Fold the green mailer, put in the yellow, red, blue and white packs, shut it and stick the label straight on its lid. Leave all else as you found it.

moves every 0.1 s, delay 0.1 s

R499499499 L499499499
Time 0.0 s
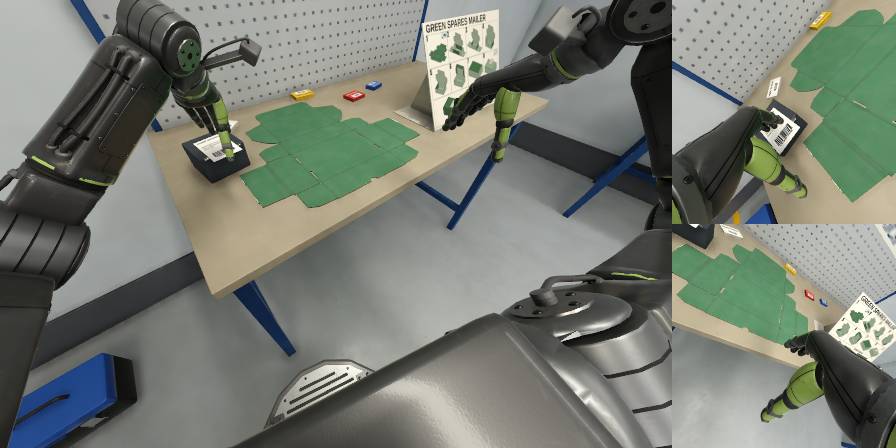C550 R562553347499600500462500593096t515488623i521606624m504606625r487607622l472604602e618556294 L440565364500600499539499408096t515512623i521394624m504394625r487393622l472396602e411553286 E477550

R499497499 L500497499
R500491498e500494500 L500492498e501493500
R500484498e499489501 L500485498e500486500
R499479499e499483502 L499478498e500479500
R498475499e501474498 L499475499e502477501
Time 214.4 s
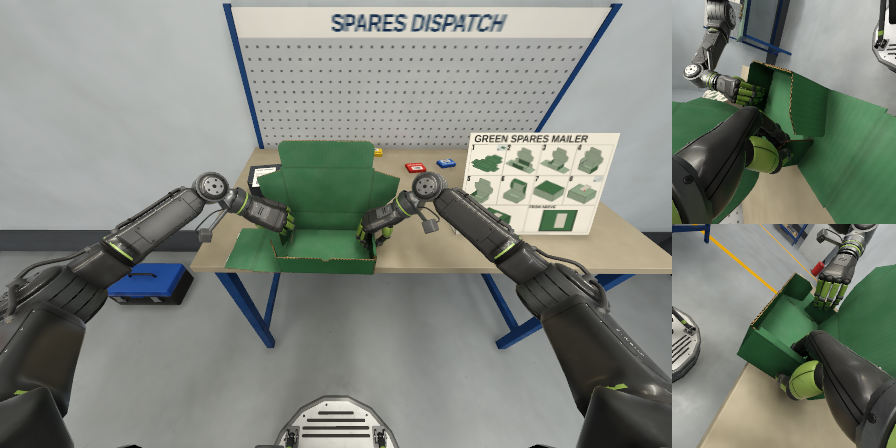C545 R526624353496600499400496502003t514541622i518559624m504559624r488559621l472559610e593588295 L461620363517587545407499536000t516460623i521448626m504449624r488450621l472451609e394581289 E500545

Ri502477490r500494498
Rr500493497
hold
hold
Lt505461476i497528485m501508496
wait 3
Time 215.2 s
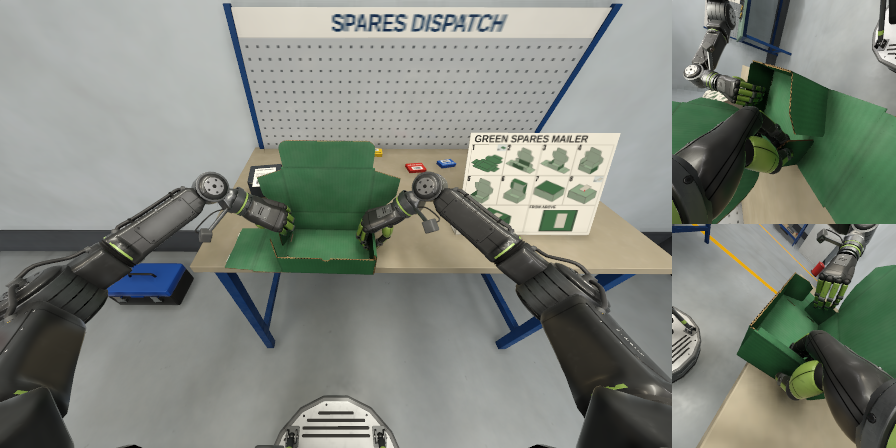C545 R526624353497600499400497502003t515541622i520558624m504558624r487558621l472559609e593588295 L461620363517587545407499536000t516460623i521448626m506449624r488450621l472451609e394581289 E500545

hold
Lt502478491i499515494m499504498r500503498
Lt500499500i500501500m500501500r500501500
L500501499t500502500i500498500m500498500r500498500l500498500
Rt505533481i500478489 Lt499503499i498495500m501495500r500495500l499496500
Lt500509499i499487499m501489500r500488501l500487500
Lt500518500i500479498m500482501r500479501l500477500
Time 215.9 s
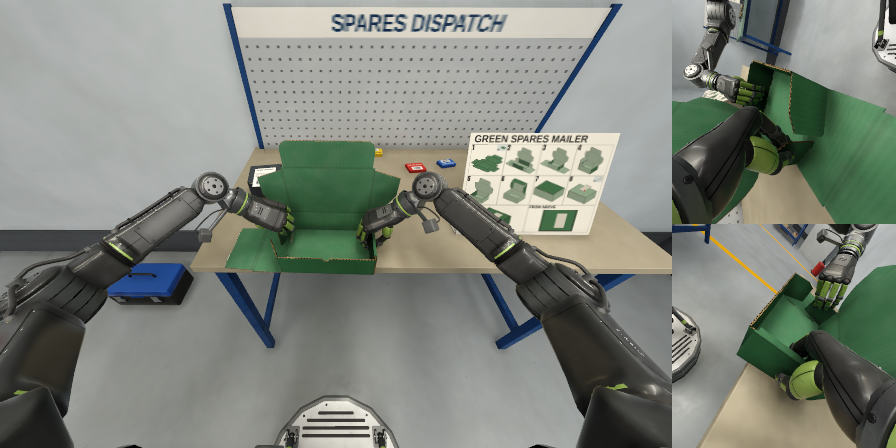C545 R526624353497600499400497502003t515540622i520558624m504558624r487558621l472559609e593588295 L460620363517587545407499536001t515464624i522448626m506447624r488448621l472449609e394581289 E500545

Li499479498m499485501r500484500
Lt500508501i499488499m498490501r500490499
Li499497500r500496499l500495500
Lt500498500l500498500
Rt505532482i501477489r501495498 Li500502501
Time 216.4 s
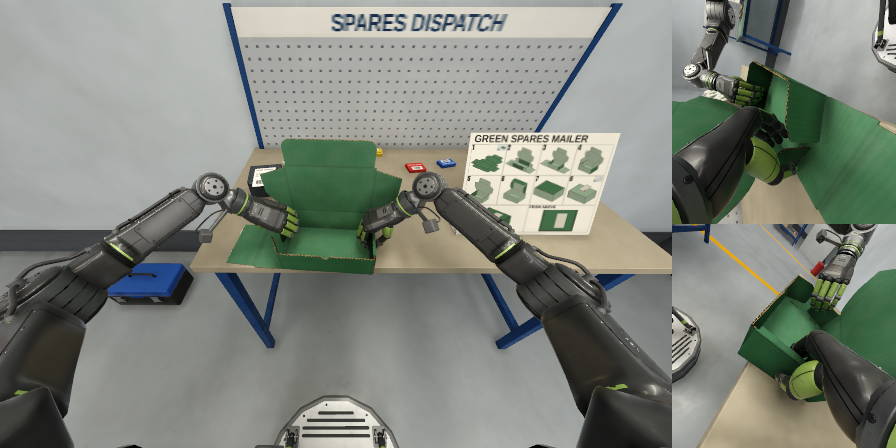C545 R526624353497600499400497502003t514540622i519558624m504558624r487557621l472559609e593588295 L461620363517588545407499536036t516479624i521427625m504428625r488428621l472426610e394581289 E500545

hold
L500487499
L500466499
L505460496500496499500t500507500i500493500m500493500r499494500l500494500
L513474491499490496500
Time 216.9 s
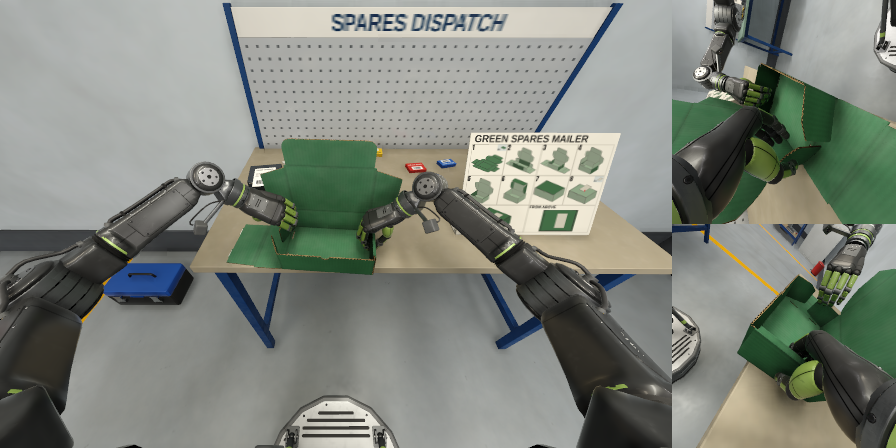C545 R526624353497600499400497502003t515540622i521558624m504558624r488557621l472559609e593588295 L461611363517587546406500535035t515478624i521428626m504428625r488427621l472425609e393578290 E500545

L519488488498487493500e494499495
L523495486497485492500t500502500r500498500
L523497486497484492500
L523498486498484492500
L524497486498484492500
